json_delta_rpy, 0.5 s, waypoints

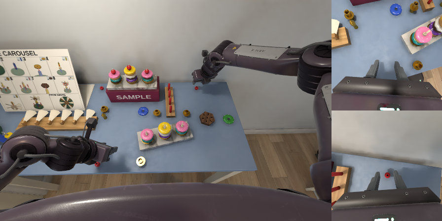R 698 -204 62, 41 9 -91, 22 -98 0, 38. L 326 216 86, 39 -15 -91, -36 -93 0, 43. Base. Head -2 56. Camera 126 -2 635, 55 -2 -83, -4 -100 0

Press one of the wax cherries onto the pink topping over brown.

{"right": {"position": {"x": -0.6, "y": 0.2, "z": -0.1}}, "left": {"position": {"x": -38.1, "y": 59.0, "z": -28.5}, "rotation": {"roll": 0.3, "pitch": 0.0, "yaw": -6.2}, "grip": 0.37}, "base": {"forward": 0.0, "left": 0.1, "turn_left": 0.0}}
